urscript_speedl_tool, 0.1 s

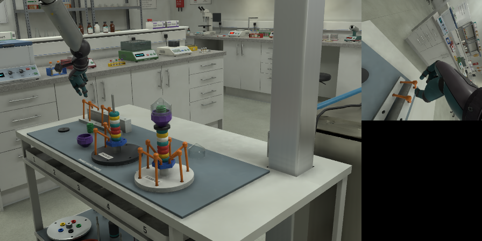R -431 350 1598, 22 95 20, -68 1 74, 16, tips 15 25 124, 15 69 126, 6 43 74, -10 40 66, -21 39 60. Base. Camera 486, -1 29 96, 100 3 0

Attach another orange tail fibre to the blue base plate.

speedl(in_tool([0.000, 0.000, 0.000, 0.00, 0.00, 0.00]), a=5)
rq_move(212)
set_thumb([0.000, 0.000, 0.000])
set_index([0.000, 0.000, 0.000])
set_middle([0.000, 0.000, 0.000])
set_ring([0.000, 0.000, 0.000])
set_little([0.000, 0.000, 0.000])
set_base([0.000, 0.000, 0.00])
